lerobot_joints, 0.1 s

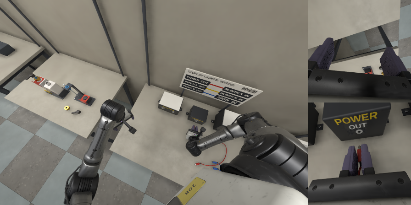R joints -3 50 -76 106 -31 -103 -38, 178 -385 873, 46 -74 -50, -85 -53 0, 11. L joints 39 7 -53 100 39 -115 63, 449 -4 1094, 0 0 -100, 0 100 0, 94. Torso joints 570. Base. Camera 209 -37 1698, 35 -26 -90, -60 -80 0
{"right_j1.pos": -3.3, "right_j2.pos": 50.1, "right_j3.pos": -76.0, "right_j4.pos": 105.8, "right_j5.pos": -30.7, "right_j6.pos": -103.3, "right_j7.pos": -37.8, "right_grip.pos": 11, "left_j1.pos": 39.2, "left_j2.pos": 7.4, "left_j3.pos": -53.2, "left_j4.pos": 99.8, "left_j5.pos": 38.8, "left_j6.pos": -115.3, "left_j7.pos": 62.7, "left_grip.pos": 100, "t1.pos": 570.5, "forward.pos": 0.0, "left.pos": 0.0, "turn_left.pos": 0.0}

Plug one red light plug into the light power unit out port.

{"right_j1.pos": -3.1, "right_j2.pos": 49.8, "right_j3.pos": -75.0, "right_j4.pos": 105.1, "right_j5.pos": -29.4, "right_j6.pos": -103.4, "right_j7.pos": -37.4, "right_grip.pos": 0, "left_j1.pos": 39.2, "left_j2.pos": 7.4, "left_j3.pos": -53.2, "left_j4.pos": 99.8, "left_j5.pos": 38.8, "left_j6.pos": -115.2, "left_j7.pos": 62.7, "left_grip.pos": 100, "t1.pos": 570.5, "forward.pos": 0.0, "left.pos": 0.0, "turn_left.pos": 0.0}
